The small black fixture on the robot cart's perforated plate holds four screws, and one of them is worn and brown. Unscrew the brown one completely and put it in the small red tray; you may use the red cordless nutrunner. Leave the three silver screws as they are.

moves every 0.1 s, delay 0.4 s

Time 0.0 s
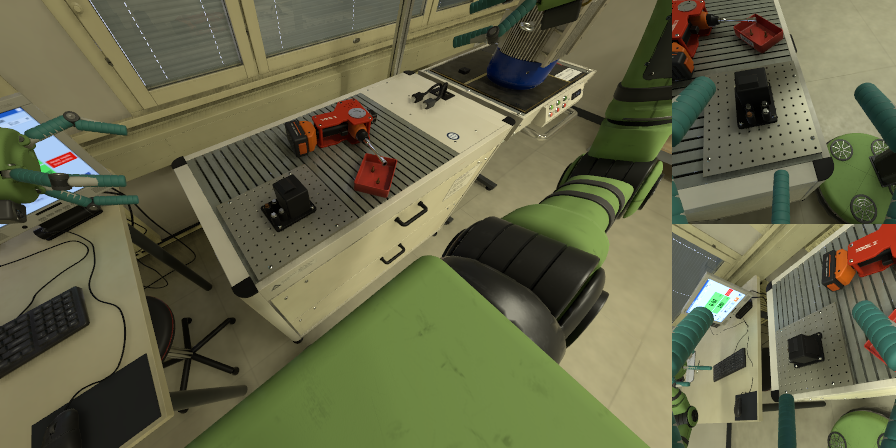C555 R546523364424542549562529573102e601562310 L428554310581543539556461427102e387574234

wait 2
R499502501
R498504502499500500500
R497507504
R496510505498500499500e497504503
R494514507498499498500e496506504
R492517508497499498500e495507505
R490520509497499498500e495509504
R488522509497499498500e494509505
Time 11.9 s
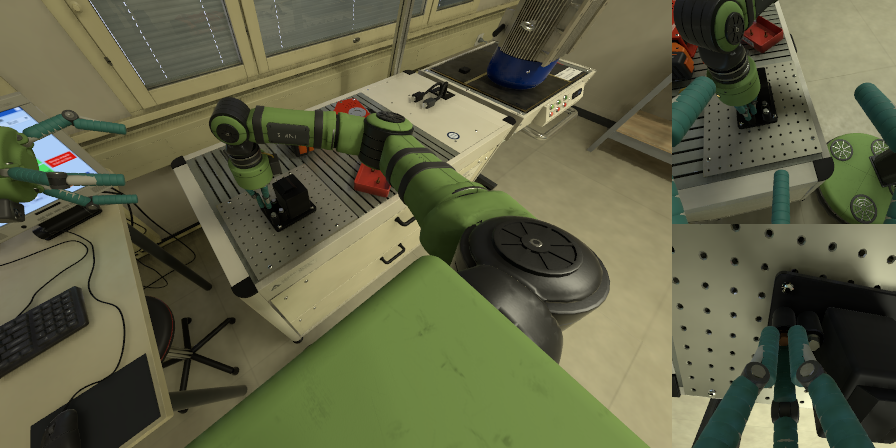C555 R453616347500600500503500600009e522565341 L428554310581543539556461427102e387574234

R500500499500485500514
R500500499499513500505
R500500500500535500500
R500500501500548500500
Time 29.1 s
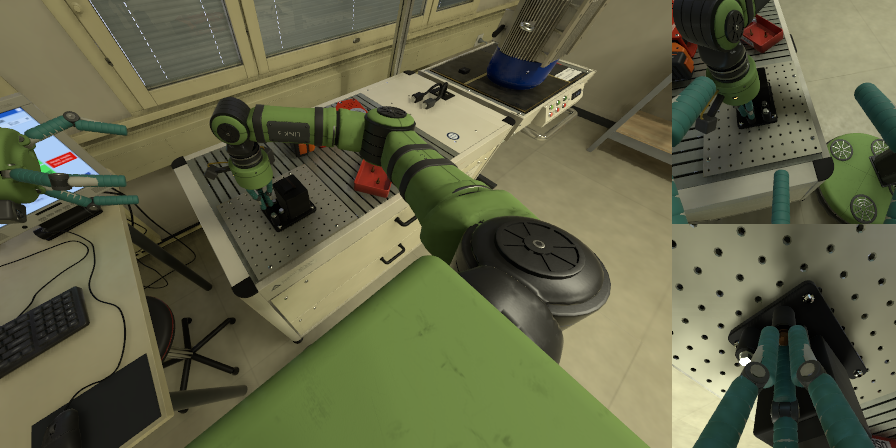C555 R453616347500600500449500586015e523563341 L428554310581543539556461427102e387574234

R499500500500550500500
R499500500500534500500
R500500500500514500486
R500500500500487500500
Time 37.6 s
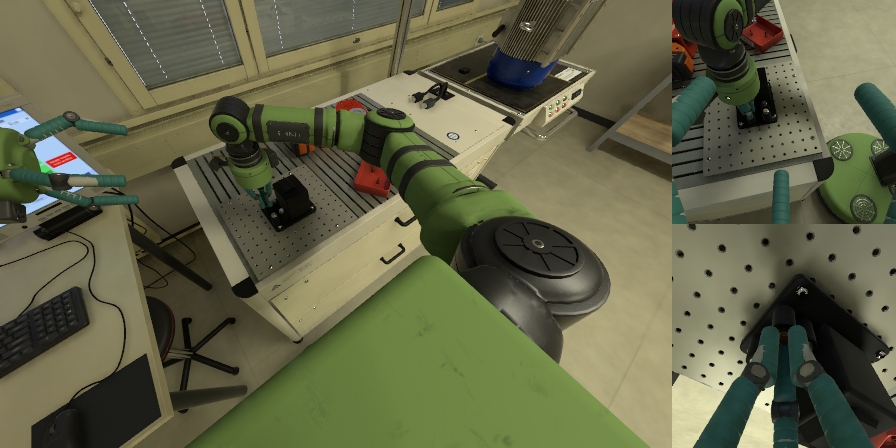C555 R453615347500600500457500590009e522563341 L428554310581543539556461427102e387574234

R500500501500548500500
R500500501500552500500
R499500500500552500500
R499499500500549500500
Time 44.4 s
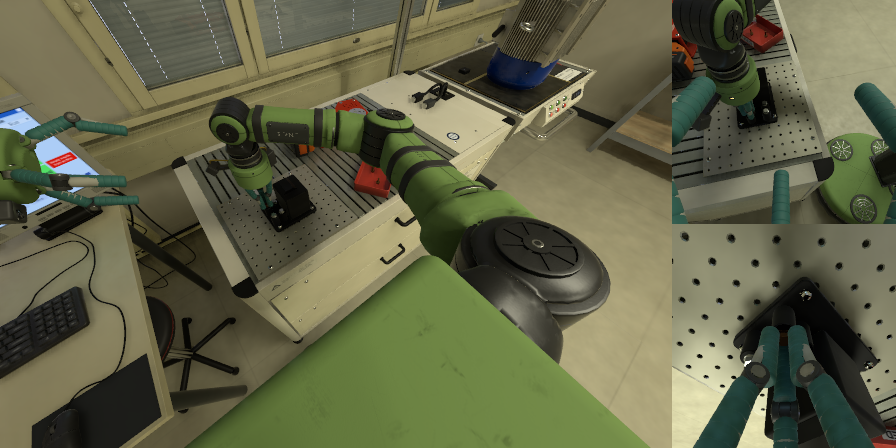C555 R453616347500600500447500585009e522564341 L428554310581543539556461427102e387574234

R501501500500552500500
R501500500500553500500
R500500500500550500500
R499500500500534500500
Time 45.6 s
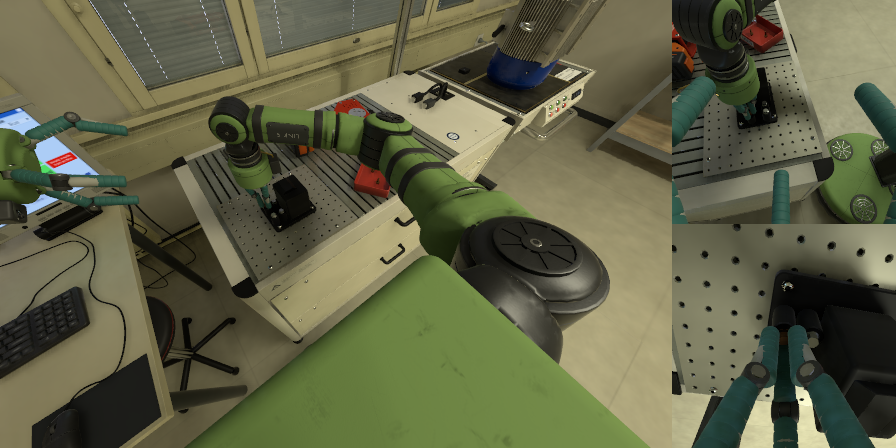C555 R453615347500600500503500600009e522565341 L428554310581543539556461427102e387574234

R499500499499486500514
R500500499500513501505
R500500499500535501500
R501500501500548500500
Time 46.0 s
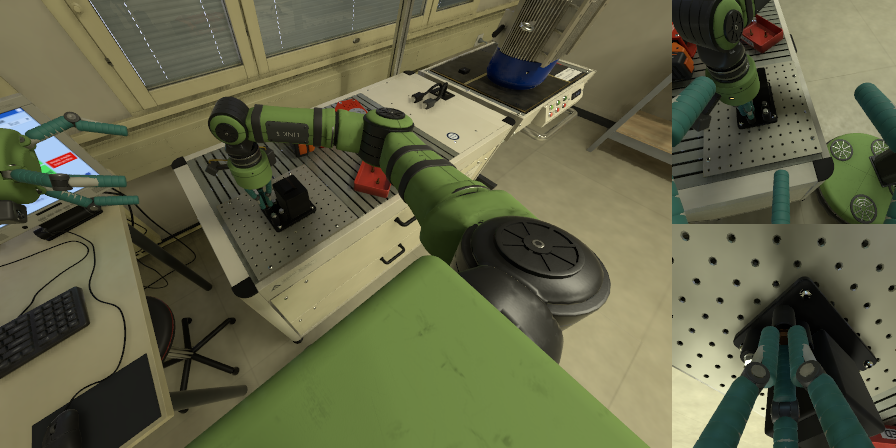C555 R453615347500600500447500585009e522563341 L428554310581543539556461427102e387574234

R500500501500552500500
R500500501500552500500
R500500500500549500500
R500500500500534500500
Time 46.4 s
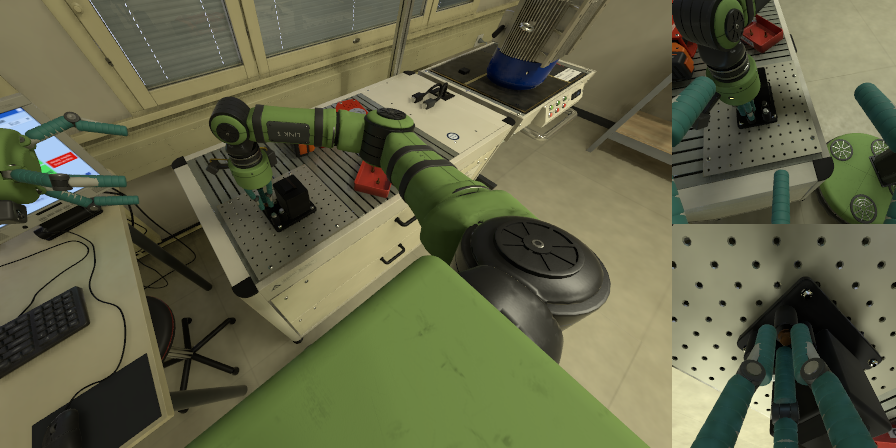C555 R453615347500600500475500597014e523564341 L428554310581543539556461427102e387574234

R500500500500515500486
R500500500500487500500
R500500499500466500500
R500500499500452500500
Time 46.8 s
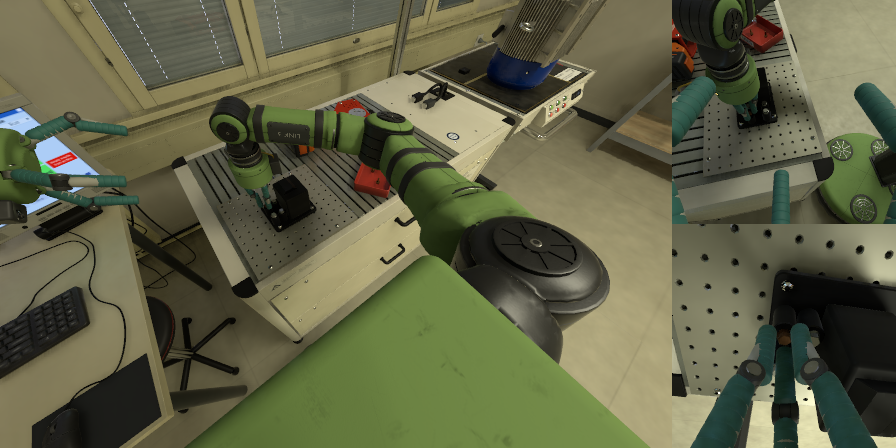C555 R453615347500600500532500595014e522566341 L428554310581543539556461427102e387574234

R500500499500448500500
R500500499500447500500
R500500499500450500500
R500500499500465500500
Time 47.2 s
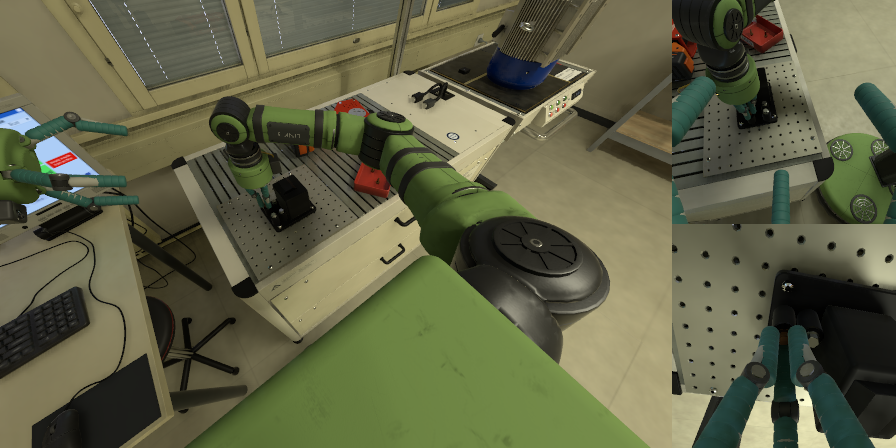C555 R453615347500600500503500600009e522565341 L428554310581543539556461427102e387574234

R500500499500486500515
R500500499500513500505
R500500499500535500500
R499500500500548500500
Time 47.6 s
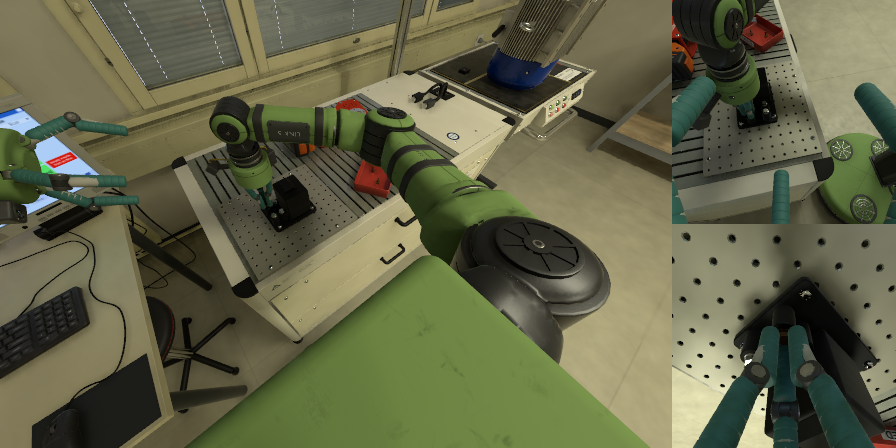C555 R453615347500600500447500585009e523563341 L428554310581543539556461427102e387574234

R499500501500552500500
R499500501500552500500
R500500500500549500500
R501500500500534500500
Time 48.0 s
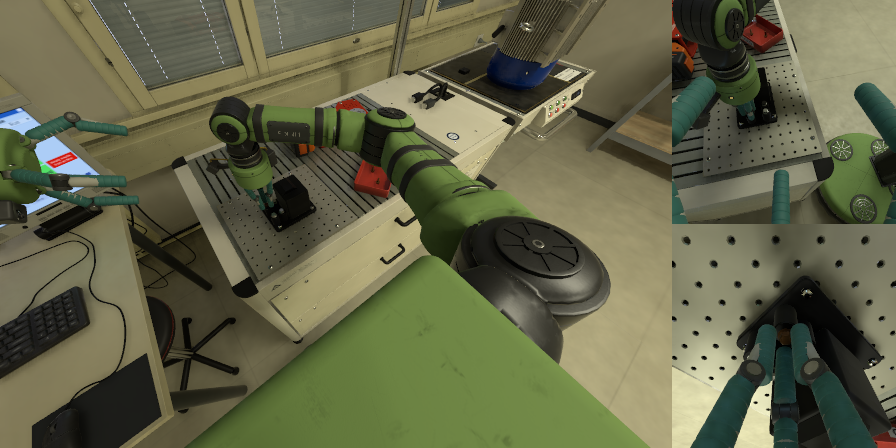C555 R453615346500600500475500597014e522564341 L428554310581543539556461427102e387574234

R501500500500515500486
R500500500500487500500
R500500500500466500500
R499500499500452500500
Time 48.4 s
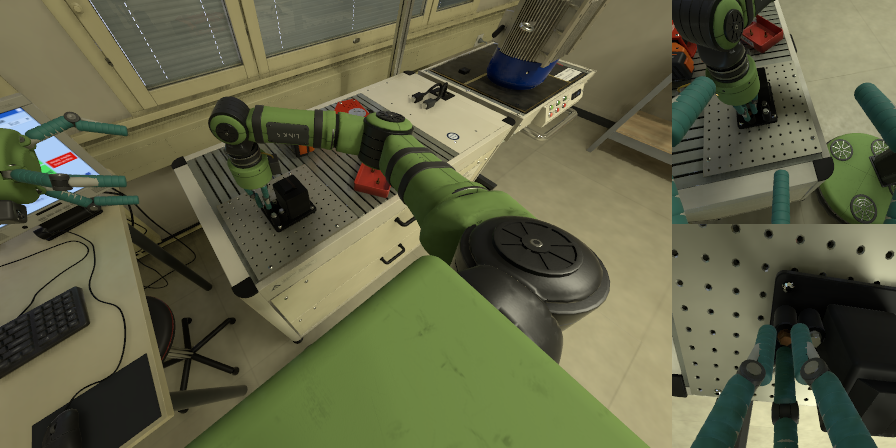C555 R453615347500600500532500595014e522565341 L428554310581543539556461427102e387574234

R499500500500448500500
R499500500500447500500
R499500500500450500500
R499500500500465500500
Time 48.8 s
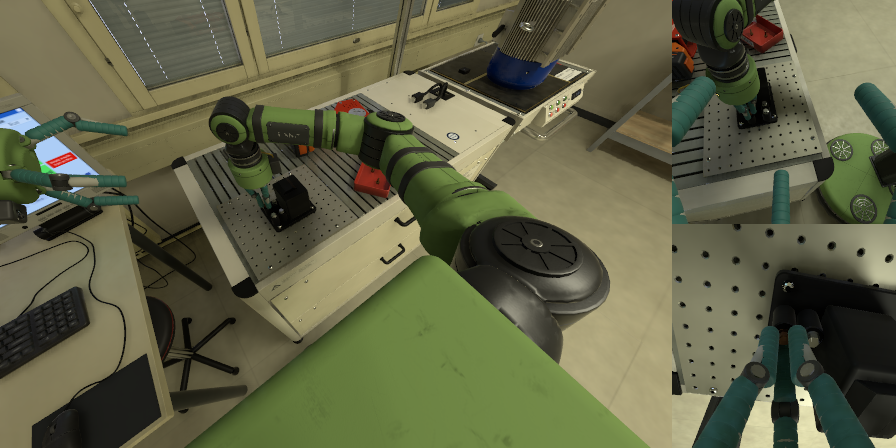C555 R453615347500600500503500600009e522565341 L428554310581543539556461427102e387574234

hold
hold
hold
hold
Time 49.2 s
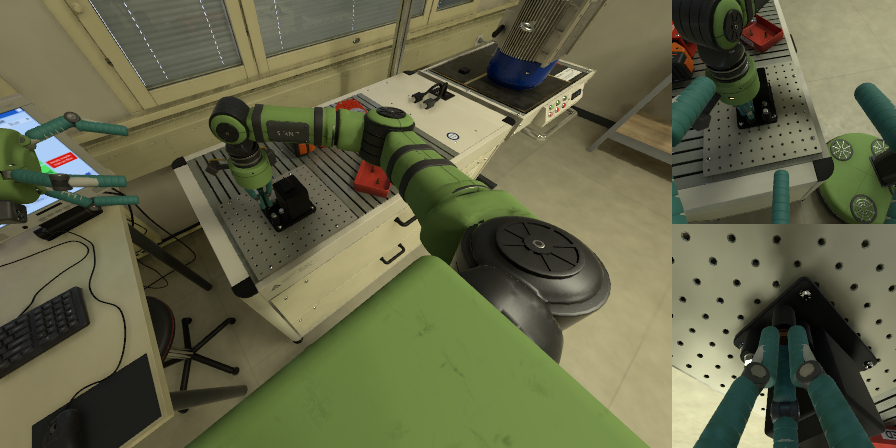C555 R453615347500600500447500585009e522563341 L428554310581543539556461427102e387574234

R499500500500518500514
R499500500500536500505
R501500500500549500500
R501501500500552500500
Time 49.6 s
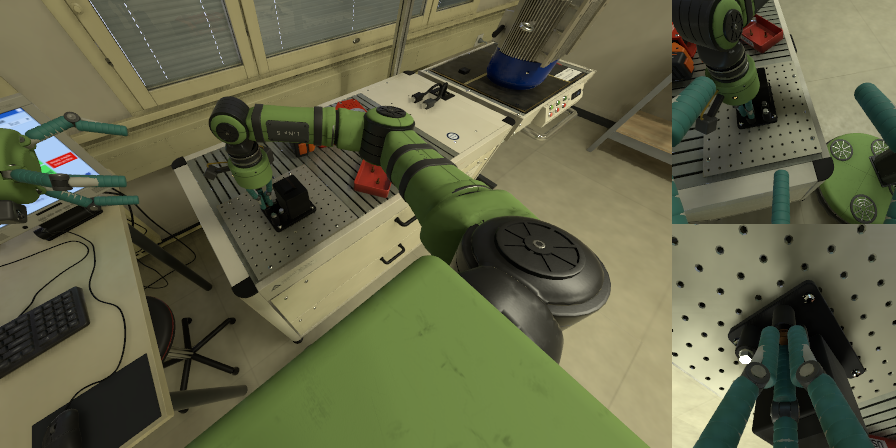C555 R453615347500600500443500582009e522563341 L428554310581543539556461427102e387574234

R501501500500553500500
R500501500500550500500
R500500500500535500500
R500500500500514500482
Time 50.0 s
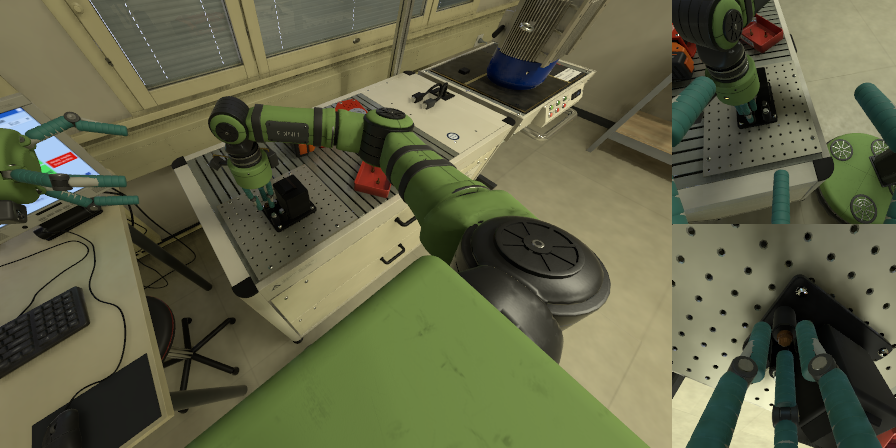C555 R453615347500600500490500600023e522564341 L428554310581543539556461427102e387574234

R500500500500487500500
R500500499500465500500
R500500499500452500500
R500499499500448500500
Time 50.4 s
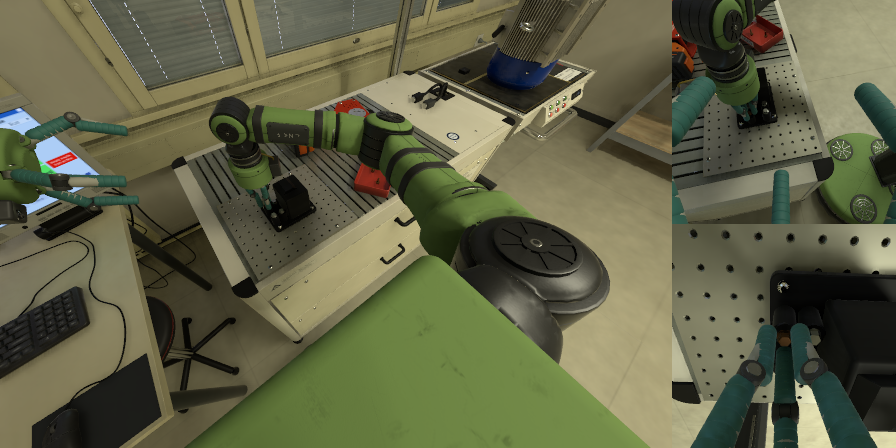C555 R453615347500600500536500593010e522565341 L428554310581543539556461427102e387574234

R500500499500448500500
R500500499500451500500
R500500499500465500500
R500500499500485500514
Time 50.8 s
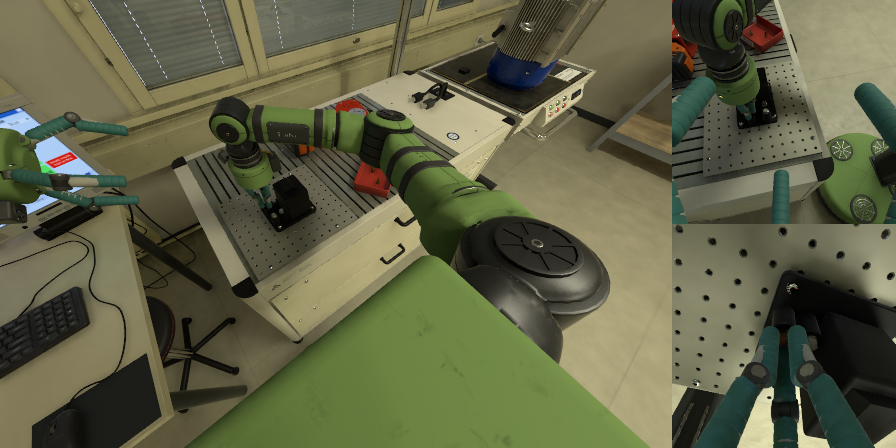C555 R453615347500600500487500599009e522564341 L428554310581543539556461427102e387574234

R500500499499513500505
R500499499499534500500
R500499501500548500500
R500500501500552500500
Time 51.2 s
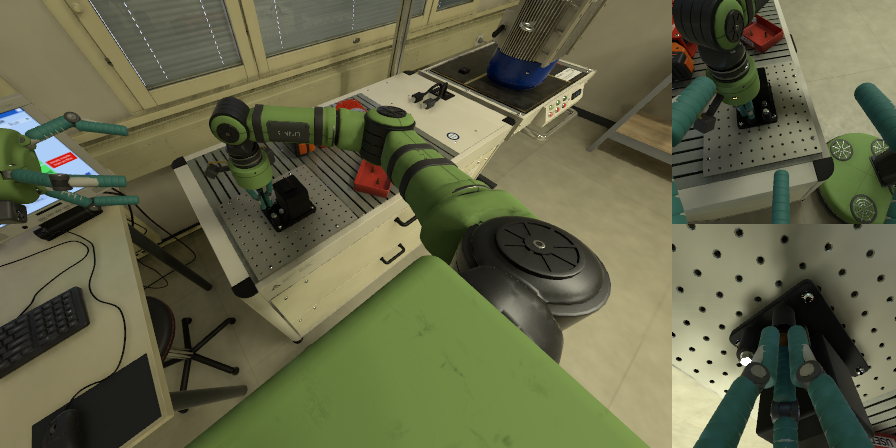C555 R453615347500600501445500583009e522563341 L428554310581543539556461427102e387574234

R500500501500553500500
R500500500500549500500
R500500500500534500500
R500500500500514500486
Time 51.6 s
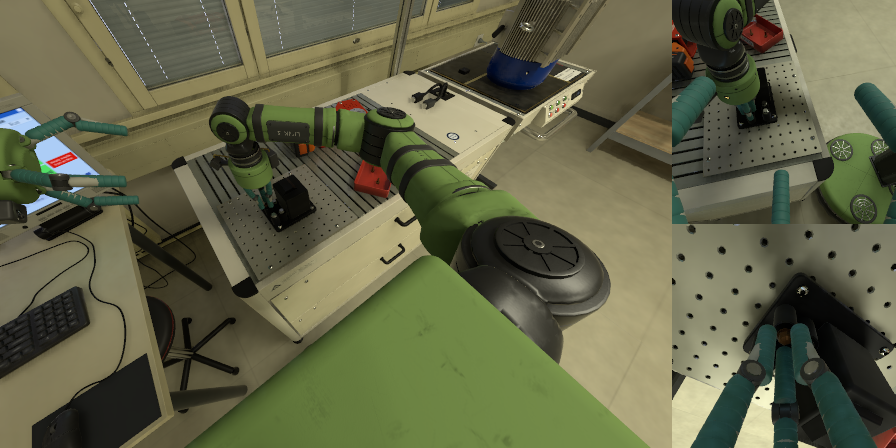C555 R453615347500600500491500600014e522564341 L428554310581543539556461427102e387574234

R500500500500487500500
R500500500500466500500
R500500500500453500500
R500500500500448500500
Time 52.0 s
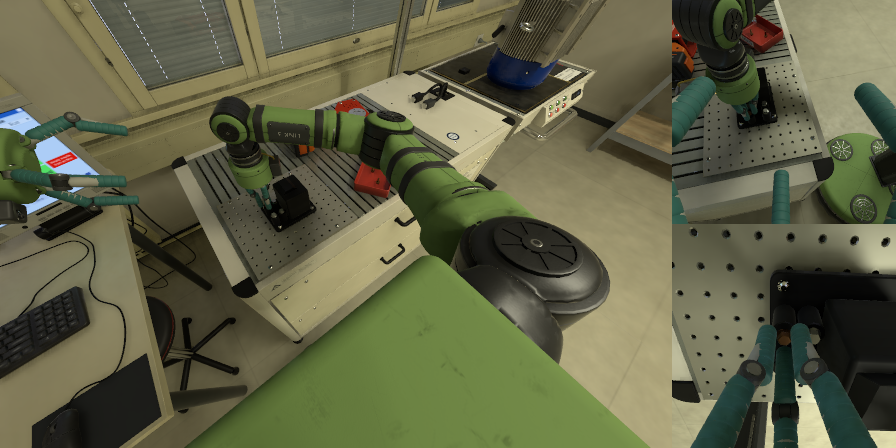C555 R453615347500600500535500594011e522565341 L428554310581543539556461427102e387574234

R500500500500447500500
R500500500500450500500
R500500500500466500500
R500500500500486500514
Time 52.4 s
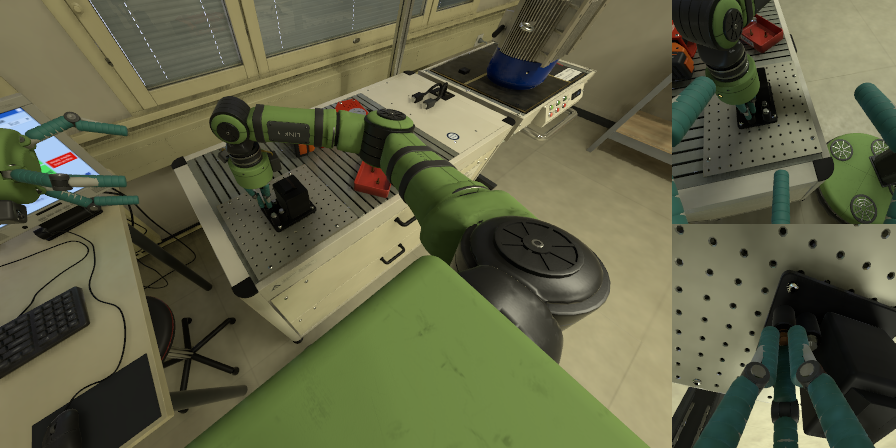C555 R453615347500600500487500599009e522564341 L428554310581543539556461427102e387574234

R500500500500513500505
R500500500500534500500
R500500500500547500500
R500500499500552500500
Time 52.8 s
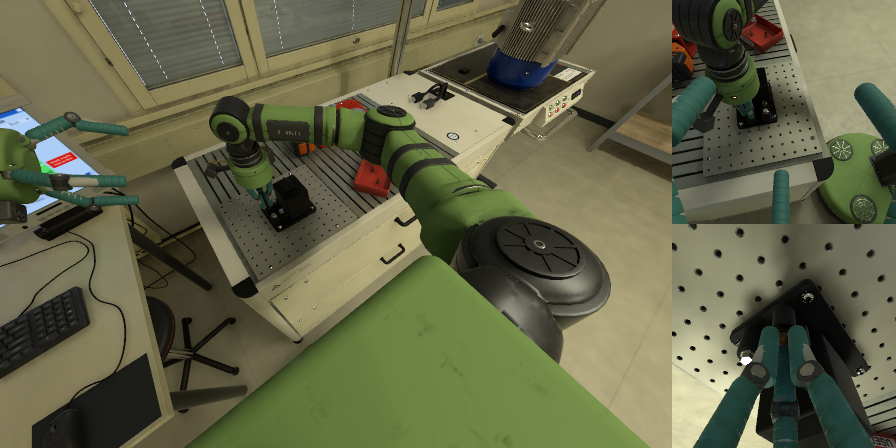C555 R453615347500600500445500584012e522563341 L428554310581543539556461427102e387574234

R500500499500553500500
R500500500500550500500
R500500500500534500500
R500500500500514500486
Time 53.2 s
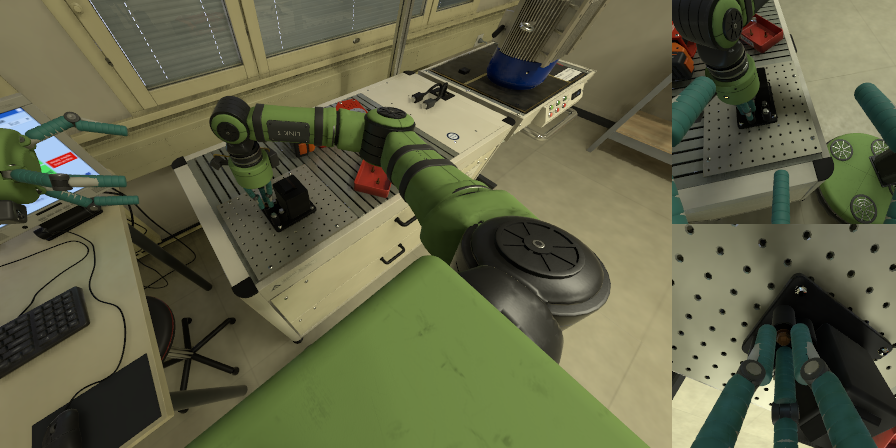C555 R453615347500600500491500600014e522564341 L428554310581543539556461427102e387574234

R500500500500487500500
R500500500500465500500
R500500499500452500500
R500500499500448500500
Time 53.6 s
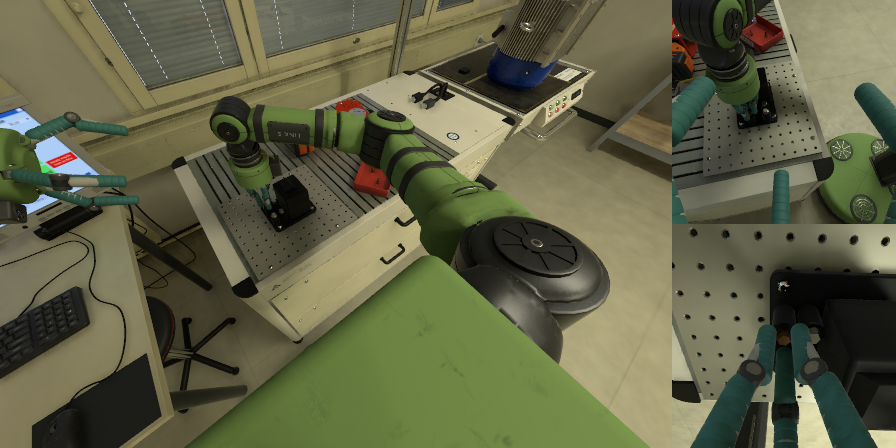C555 R453615347500600500535500593011e522565341 L428554310581543539556461427102e387574234

R500500499500448500500
R500500499500450500500
R500500499500465500500
R500500499500485500514
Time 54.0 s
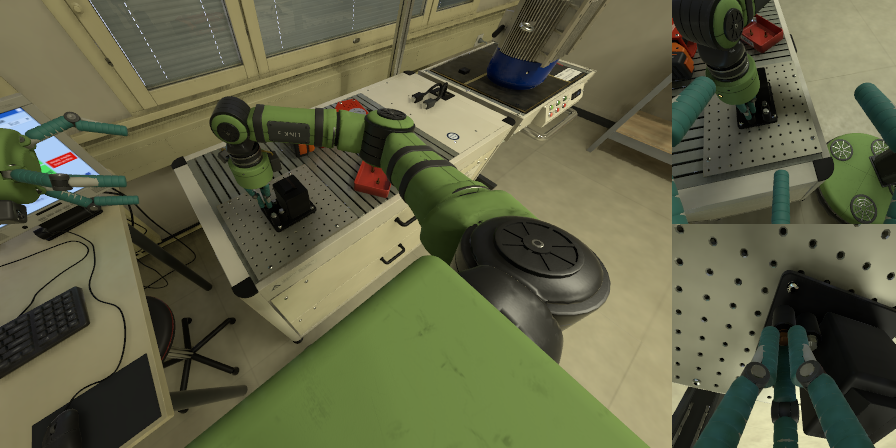C555 R453615347500600500487500599009e523564341 L428554310581543539556461427102e387574234

R500500499500513500505
R500500499500535500500
R500500500500548500500
R500500500500552500500
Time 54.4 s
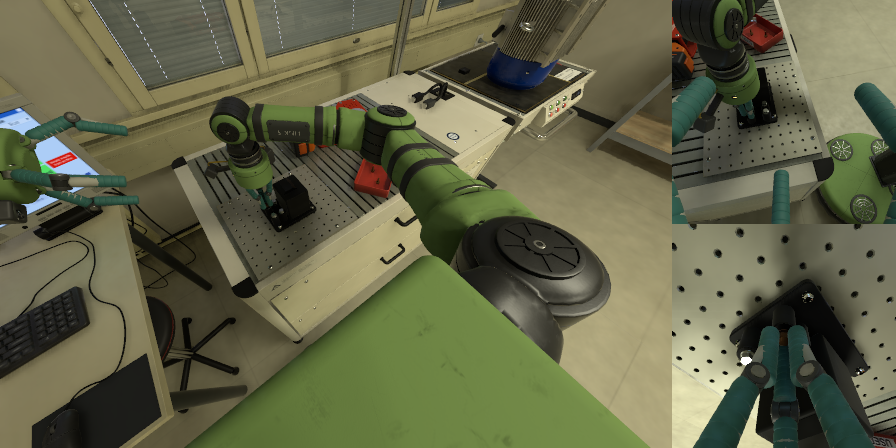C555 R453615347500600500445500583009e523563341 L428554310581543539556461427102e387574234

R500500501500553500500
R500500500500550500500
R500500500500534500500
R500500500500514500486
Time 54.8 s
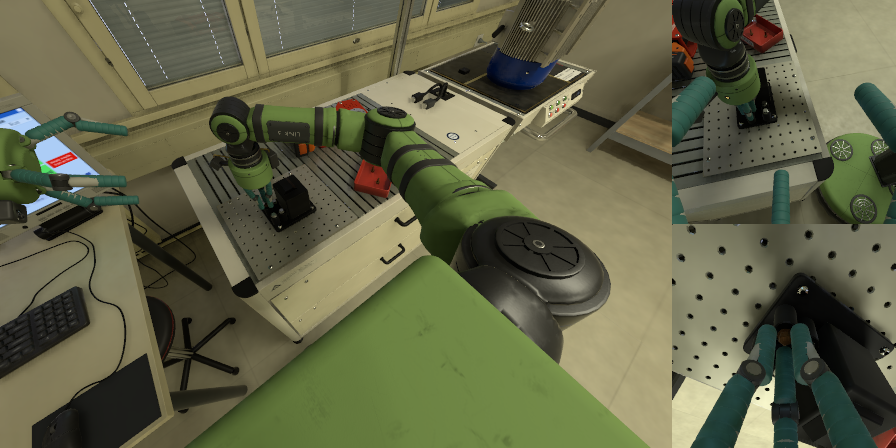C555 R453615346500600500491500600014e523564341 L428554310581543539556461427102e387574234

R499500500500487500500
R499500501500466500500
R499499500500452500500
R499499500500448500500
